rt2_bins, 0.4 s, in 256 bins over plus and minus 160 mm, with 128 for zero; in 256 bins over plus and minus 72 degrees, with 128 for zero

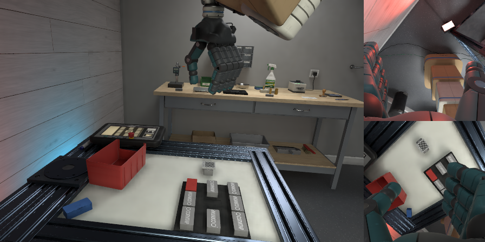R 457 -733 1201, 7 -7 -100, -99 -11 -6, 85, tips 0 -60 180, 43 51 184, 14 51 184, -14 51 184, -43 51 184. L 653 241 1027, 0 0 -100, 0 -100 0, 156, tips 0 97 180, 43 -93 183, 14 -93 183, -14 -93 183, -43 -93 183. Camera -61 -206 1292, 74 -61 -30, -63 -78 4

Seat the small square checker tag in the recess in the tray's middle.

0 149 84 127 122 133 180 148 128 130 128 128 125 128 128 125 128 128 125 128 128 125 128 128 128 128 128 128 128 0 128 128 128 128 128 128 128 128 128 128 128 128 128 128 128
